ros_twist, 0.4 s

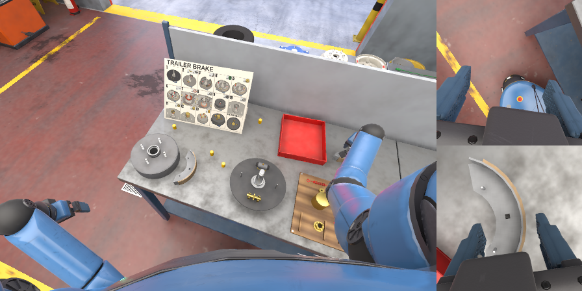R 471 -699 48, 19 -36 -92, -89 -46 0, 66. L 345 431 166, 26 10 -96, 34 -94 0, 94. Base. Camera 98 -11 848, 53 -9 -84, -17 -99 0

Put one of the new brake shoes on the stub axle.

right_twist: {linear: {x: 0.018, y: -0.035, z: -0.092}, angular: {x: 0.00, y: 0.00, z: 0.00}}
right_gripper: {position: 0.066}
left_twist: {linear: {x: 0.000, y: 0.000, z: 0.000}, angular: {x: 0.00, y: 0.00, z: 0.00}}
left_gripper: {position: 0.094}
cmd_vel: {linear: {x: 0.000, y: 0.000}, angular: {z: 0.000}}
